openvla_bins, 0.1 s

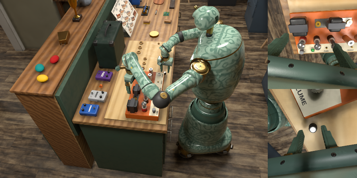R 242 -144 1793, 9 68 73, -95 -17 28, 43. L -3 -23 1441, 8 68 73, 44 -68 58, 110. Base. Camera 2079, -8 -68 -73

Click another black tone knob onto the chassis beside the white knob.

128 130 131 128 128 128 99 128 128 128 128 128 128 255 128 128 128
